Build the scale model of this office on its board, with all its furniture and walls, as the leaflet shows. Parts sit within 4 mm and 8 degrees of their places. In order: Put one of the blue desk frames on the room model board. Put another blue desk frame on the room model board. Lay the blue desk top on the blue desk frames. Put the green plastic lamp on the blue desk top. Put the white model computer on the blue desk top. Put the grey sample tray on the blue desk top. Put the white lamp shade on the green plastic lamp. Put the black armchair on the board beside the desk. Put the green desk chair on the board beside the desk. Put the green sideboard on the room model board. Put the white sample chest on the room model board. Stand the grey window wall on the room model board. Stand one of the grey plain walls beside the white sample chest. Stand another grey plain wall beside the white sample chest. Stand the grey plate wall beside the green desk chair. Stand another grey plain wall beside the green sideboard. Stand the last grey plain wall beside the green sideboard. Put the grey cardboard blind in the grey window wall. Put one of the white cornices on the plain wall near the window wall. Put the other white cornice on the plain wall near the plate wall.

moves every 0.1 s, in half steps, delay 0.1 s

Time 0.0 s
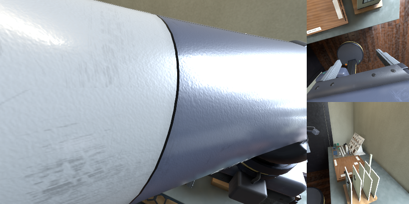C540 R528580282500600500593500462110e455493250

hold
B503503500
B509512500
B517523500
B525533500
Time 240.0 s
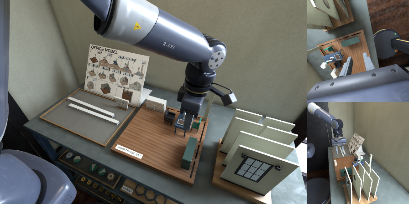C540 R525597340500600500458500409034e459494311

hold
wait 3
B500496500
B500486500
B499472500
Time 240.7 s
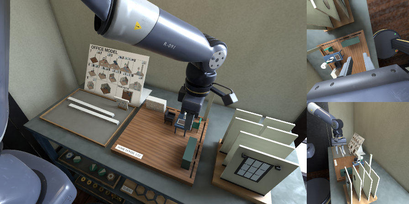C540 R529596339500600500458500409034e462494310

B499459500
B499449500
B499443500
B498441499
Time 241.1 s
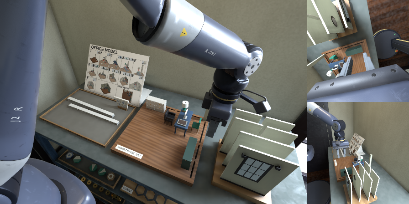C540 R550597330500600500458500409034e481494302

B498441499
B499446500
B499452500
B499462500
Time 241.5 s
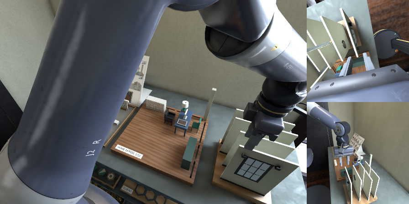C540 R570597321500600500458500409034e503494292

B499475500
hold
hold
hold
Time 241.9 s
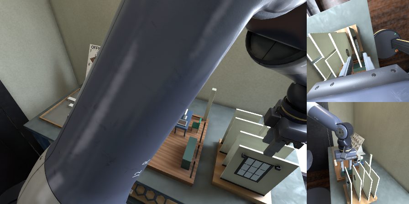C540 R575597318500600500458500409034e509494289

hold
hold
hold
hold
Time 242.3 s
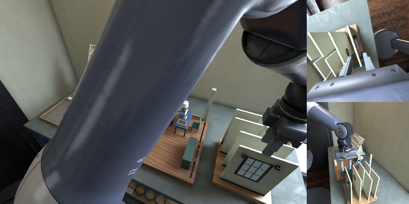C540 R575597318500600500458500409034e509494289

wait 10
R500514502500500500493
R500532504
R498544504
R496550502500500498497
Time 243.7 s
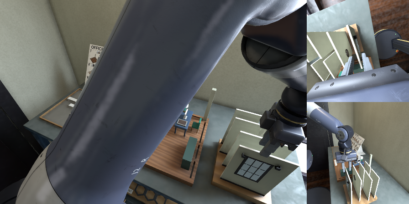C540 R575603319500600500458500409027e512496291

R498546500
R498536498500500500500
R498518498
hold
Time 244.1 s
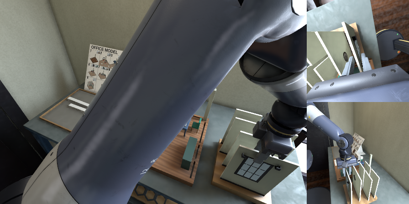C540 R575611319500600500458500409024e515499292

hold
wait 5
R500500500500500500492
R500500502500500500476
hold
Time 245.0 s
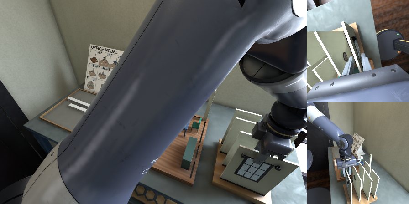C540 R575611319500600500457500409016e515499292

hold
R500498500
hold
hold
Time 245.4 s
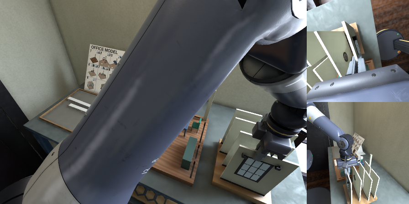C540 R575611320500600500458500409005e515499293

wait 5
R498496500
R498492500
R500488500
R500484500
R500482500
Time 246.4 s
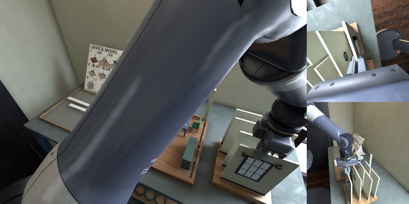C540 R575609320500600500458500409005e514499292

R498480498
R498474498
R498472496
R500470498
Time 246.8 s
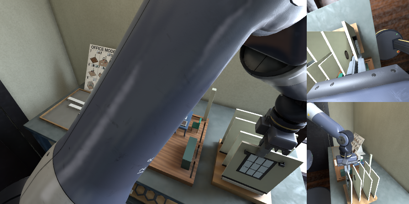C540 R575604319500600500458500409005e512496291

R498468500
R496466500
R498468500
R498480500
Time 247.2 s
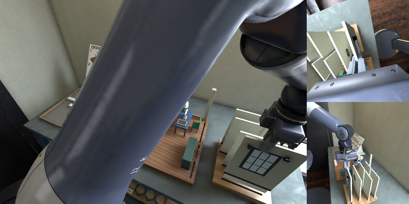C540 R575597319500600500458500409005e509494290

hold
hold
hold
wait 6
R498486500
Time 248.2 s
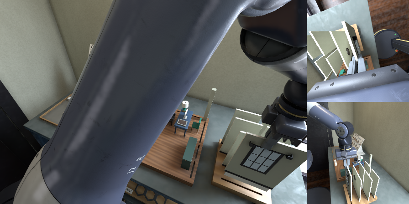C540 R575596319500600500458500409005e509494290

R496472500
R496460500500498500500
R494454502
R483446509
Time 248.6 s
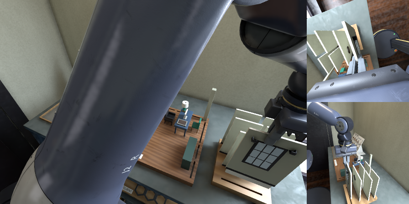C540 R574588320500600500458500409005e505491289

R469448516498498500500
R450462520
R434478525
R428484527
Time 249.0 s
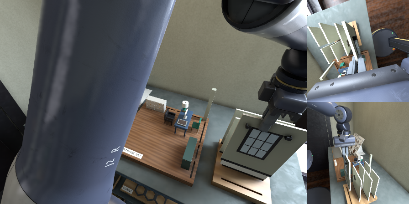C540 R562579325500600499459499409005e496487288

R430484527
R430486529
R427486533
R426484531
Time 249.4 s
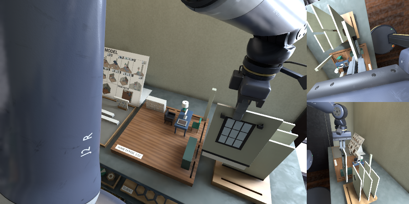C540 R548577331500600499459499409005e486482287

R426480529
R428480529
R435482531
R452488549
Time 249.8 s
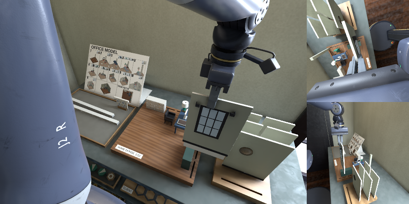C540 R533573339500600499459499409005e477480285

R471494566
R484498575
R488500579502500500500
R490500579
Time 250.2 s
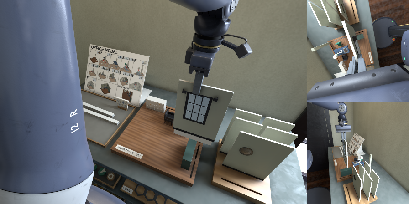C540 R528572355500600499459499409005e480482294

R490498577
R490498577
R490500579
R500500578
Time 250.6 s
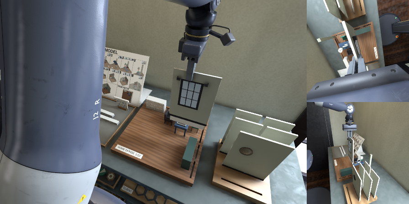C540 R526572372500600499459499409005e483488305

R510500577502500498500
R521502572504500498500
R527500568
R533500571504500498500
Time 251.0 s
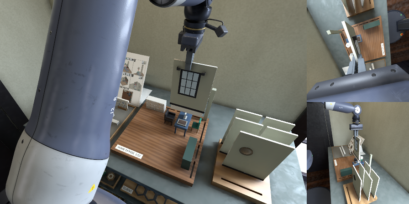C540 R531573391501600501459501409005e488497317

R534500577504500498500
R532500577504500498500
R531502570504500498500
R526516558
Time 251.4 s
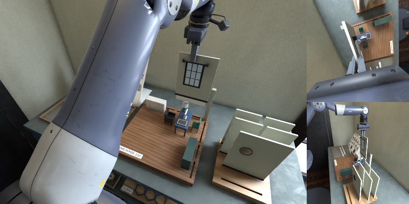C540 R538573406502600503459503409005e495512331

R521534548
R514552533500500500500
R507564517498500502500
R504570506496500502500
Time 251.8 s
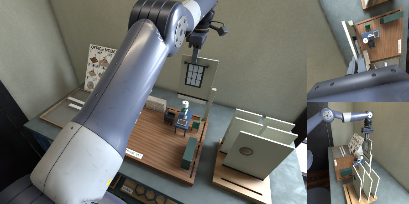C540 R541584414501600502459502409005e499526339

R504570504
R504560502498500500500
R504548498
R502538498
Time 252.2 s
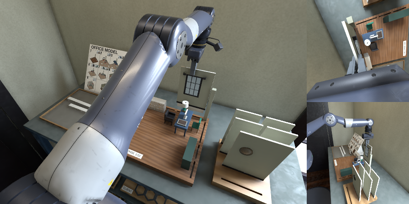C540 R542598415501600500459500409005e501532341

R500526500500500500500
R500512500
hold
hold
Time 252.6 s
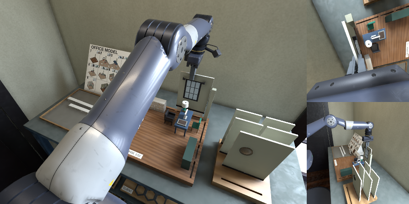C540 R542602415501600499459500409005e501534342

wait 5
R500498496
hold
hold
hold
hold
R500504496
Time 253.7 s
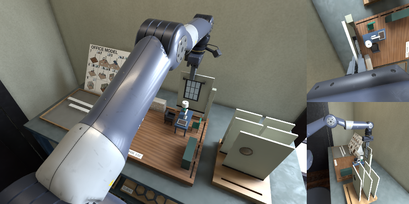C540 R543602415501600500459500409005e501534342

R501512492
R500514494
R500512496
R500508498
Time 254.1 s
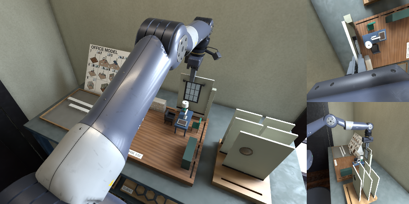C540 R543605414500600500459500409005e501534341

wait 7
R500498498
R498496498
R498496496
hold
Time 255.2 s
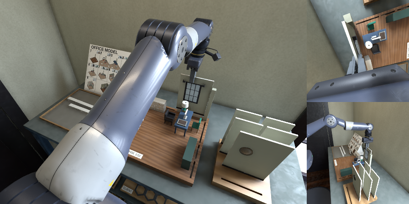C540 R543605414500600500459500409005e501533341

R498496496500498502500
hold
R500498498
hold
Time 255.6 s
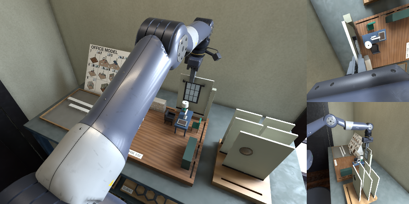C540 R543605414500600500460499408005e501534341

hold
hold
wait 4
R502498498
R504498498500502500500
